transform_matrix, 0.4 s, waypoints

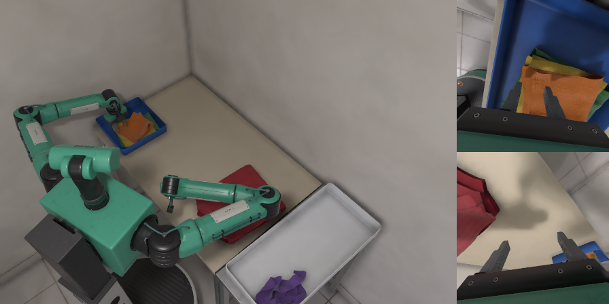R 384 -28 134, 40 30 -86, -60 80 0, 90. L 569 489 60, 2 0 -100, 99 -17 2, 41. Base. Camera -252 -698 1543, 52 33 -79, 53 -85 0
right matrix: -0.694 -0.595 0.405 0.384 -0.515 0.804 0.298 -0.028 -0.502 -0.002 -0.865 0.134; gripper: 0.090
left matrix: 0.170 0.985 0.020 0.569 0.986 -0.170 0.000 0.489 0.004 0.020 -1.000 0.060; gripper: 0.041
base: 0.000 0.000 0.000

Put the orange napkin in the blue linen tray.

right matrix: -0.694 -0.595 0.405 0.384 -0.515 0.803 0.299 -0.028 -0.503 -0.001 -0.864 0.134
left matrix: 0.170 0.983 0.077 0.572 0.986 -0.169 -0.012 0.499 0.001 0.078 -0.997 0.030
